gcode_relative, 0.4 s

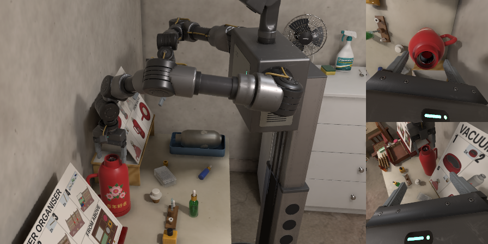R 467 -154 1220, 44 66 -61, 84 -55 1, 110. L 619 62 1097, 0 0 -100, 91 -40 0, 88. Base. Camera 525 1297 1955, -12 -86 -50, -99 13 1

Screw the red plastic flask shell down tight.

T2 G91 G1 X0.1 Y0.4 Z0.2 A0.3 B0.2 C45.3 S88.1
